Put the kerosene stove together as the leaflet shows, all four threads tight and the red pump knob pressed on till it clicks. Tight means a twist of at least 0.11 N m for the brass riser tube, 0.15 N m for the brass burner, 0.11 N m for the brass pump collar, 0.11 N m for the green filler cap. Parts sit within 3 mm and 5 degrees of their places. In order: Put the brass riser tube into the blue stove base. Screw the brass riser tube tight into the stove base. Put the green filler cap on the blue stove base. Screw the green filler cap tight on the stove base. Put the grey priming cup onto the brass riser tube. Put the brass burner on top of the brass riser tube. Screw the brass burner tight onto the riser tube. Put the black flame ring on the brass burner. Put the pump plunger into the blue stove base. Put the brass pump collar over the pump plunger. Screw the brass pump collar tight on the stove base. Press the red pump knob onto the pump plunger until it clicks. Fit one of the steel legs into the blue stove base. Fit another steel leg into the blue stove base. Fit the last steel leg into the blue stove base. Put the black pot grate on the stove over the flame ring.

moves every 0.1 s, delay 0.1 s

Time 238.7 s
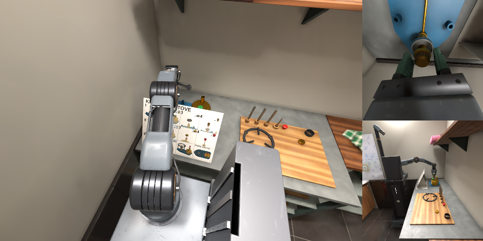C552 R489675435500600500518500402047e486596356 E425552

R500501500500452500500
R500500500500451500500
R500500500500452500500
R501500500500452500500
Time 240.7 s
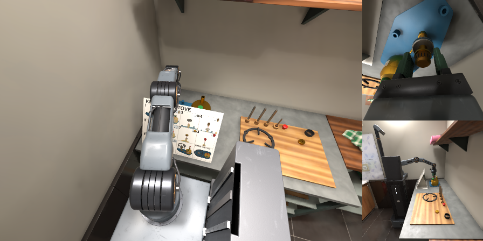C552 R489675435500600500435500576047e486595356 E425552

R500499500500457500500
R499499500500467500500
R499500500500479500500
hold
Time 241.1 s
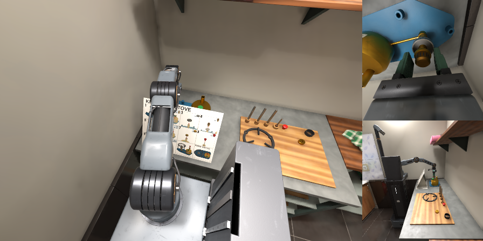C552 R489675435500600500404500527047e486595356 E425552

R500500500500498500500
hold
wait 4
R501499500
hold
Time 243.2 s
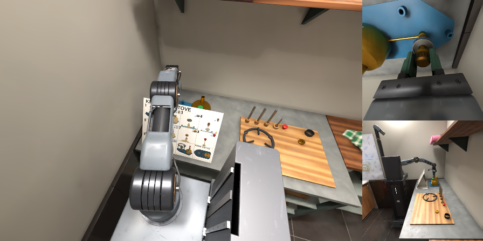C552 R489675435500600500403500523031e486595356 E425552

R500500500500500500496
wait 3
R500501500500502500500
R500501500500509500500
R500501500500518500500
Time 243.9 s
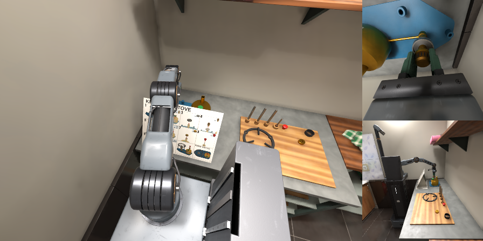C552 R489675435500600500404500529030e486595356 E425552

R500501500500528500500
R500501500500537500500
R500501500500540500500
R500501500500540500500
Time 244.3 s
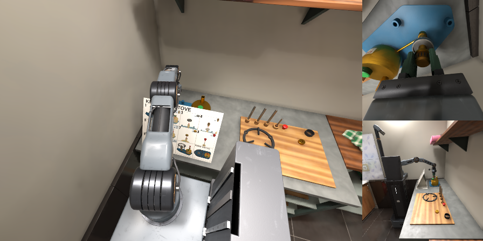C552 R489675435500600500431500572030e486595356 E425552

R500501500500541499500
R501501500500541499500
R501501500500541500500
R502501500500541500500
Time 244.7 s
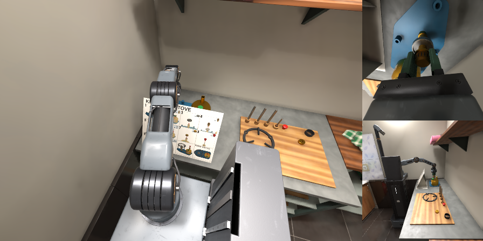C552 R489675435500600500485500599030e486595356 E425552

R501501500500541500500
R501501500500540500500
R501501500500541500500
R500501499500541500500
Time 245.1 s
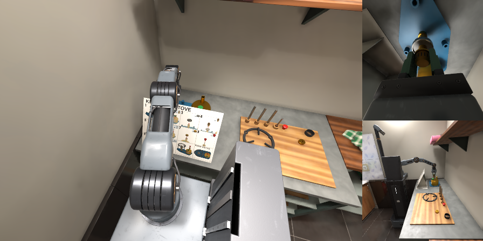C552 R489675436500600500546500589030e486596356 E425552

R500501499500541500500
R500501499500541500500
R500500499500541500500
R500500500500541500500
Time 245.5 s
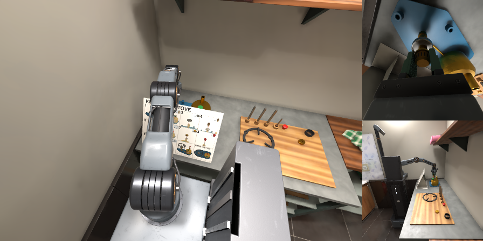C552 R489675436500600500589500545030e486595356 E425552

R500500500500540500500
R500500500500541500500
R500500500500541500500
R500500500500540500500
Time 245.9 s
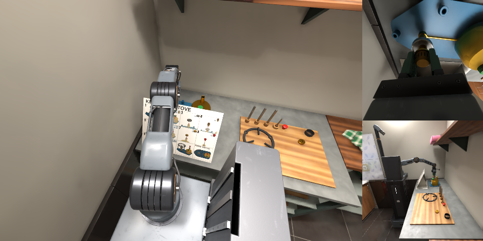C552 R489675436500600500599500485030e486596356 E425552

R500500500500541500500
R500500500500541500500
R500500499500541500500
R500500499500541500500
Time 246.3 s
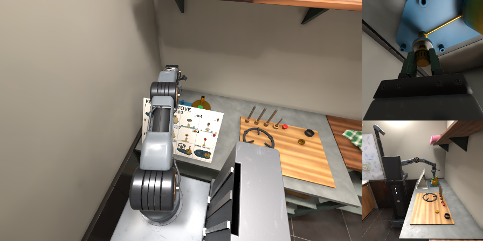C552 R490675436500600500572500430030e486595356 E425552

R500500499500541500500
R499500499500540500500
R499500499500540500500
R499500499500541500500
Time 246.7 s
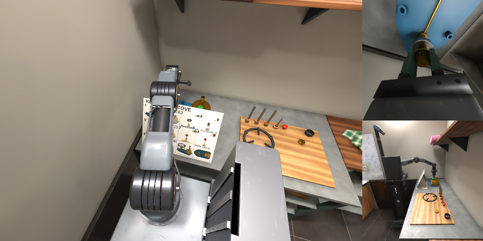C552 R490675435500600500518500402030e486595356 E425552

R499500499500540500500
R499500499500541500500
R499500499500541500500
R499500499500540500500
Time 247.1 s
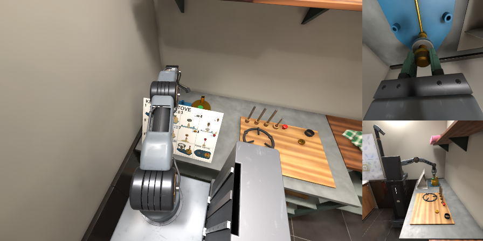C552 R489675435500600500457500410030e486595356 E425552

R499500499500540500500
R499500500500541500500
R500500500500540500500
R500500500500539500500
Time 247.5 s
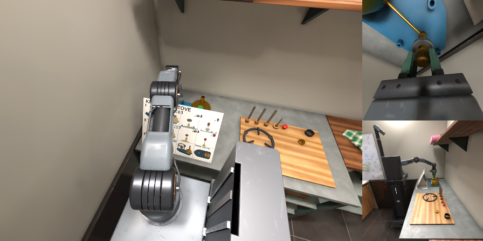C552 R489675435500600500413500451030e486595356 E425552

R500500500500532500500
R500500500500523500500
R500500500500512500500
R500500500500504500500
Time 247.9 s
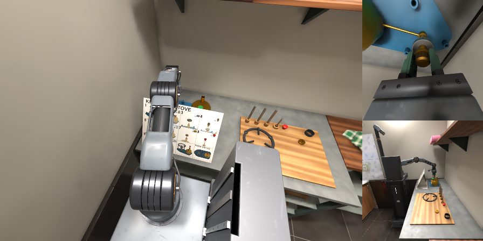C552 R489675435500600500401500485030e486595356 E425552

hold
hold
hold
R500500500500500500515
R500500500500500500514
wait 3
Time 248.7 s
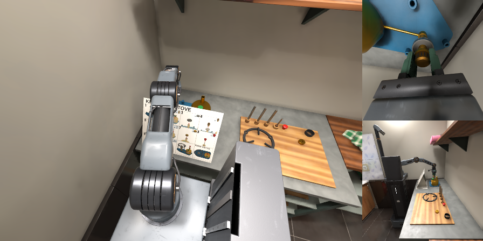C552 R489675435500600500401500486037e486595356 E425552

hold
R500500500500494500500
R500500500500484500500
R500500500500473500500
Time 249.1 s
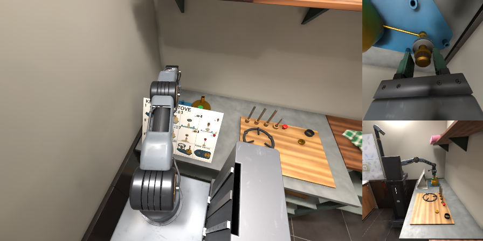C552 R489675435500600500402500479044e486595356 E425552

R500500500500461500500
R500500500500454500500
R500500500500452500500
R500500500500452500500
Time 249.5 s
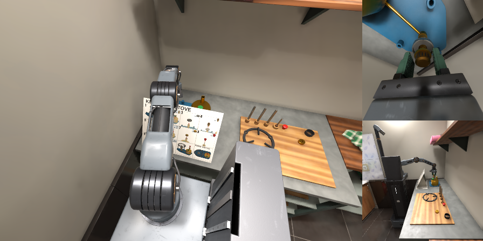C552 R489675435500600500432500427044e486595356 E425552

R500500500500452500500
R500500500500452500500
R500500500500452500500
R499500500500451500500
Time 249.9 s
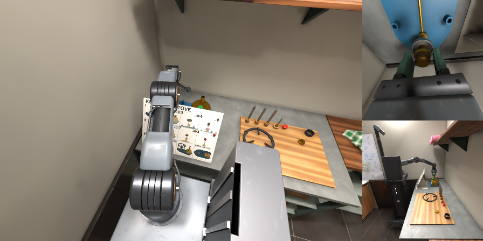C552 R490675435500600500498500400044e486595356 E425552

R499500500500452500500
R499500500500452500500
R500500500500452500500
R500500500500452500500
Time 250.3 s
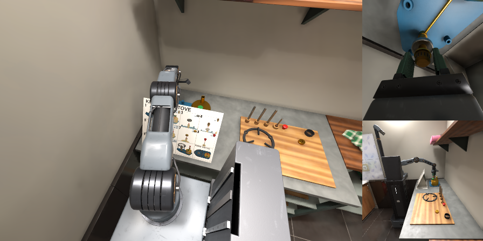C552 R489675435500600500566500425044e486595356 E425552

R500500499500451499500
R501500499500451499500
R501499500499452500500
R501499501499452500500
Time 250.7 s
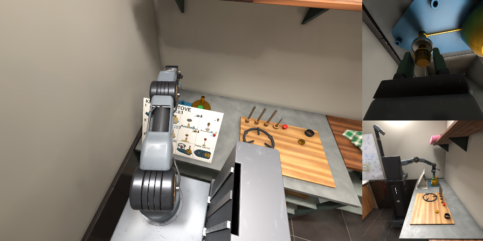C552 R490675435500600500599500489044e486595356 E425552

R500500500500452500500
R499500500500452500500
R499500500500451500500
R499500500500452500500
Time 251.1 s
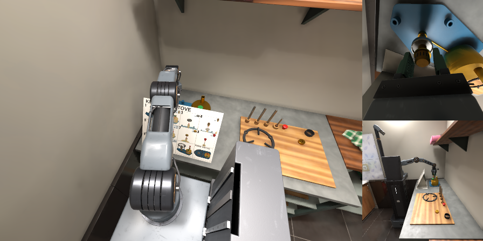C552 R489675436500600500581500559044e486596356 E425552

R500499500500452500500
R500499500500451500500
R500500500500452500500
R500500500500452500500
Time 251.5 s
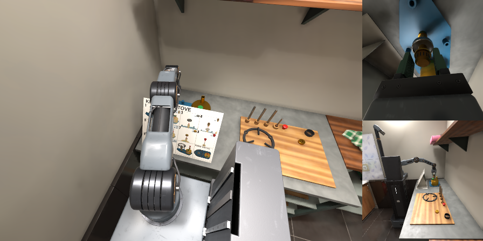C552 R489675436500600500521500598044e486595356 E425552

R500500500500451500500
R500500500500452500500
R500500499500452500500
R499500499500452500500
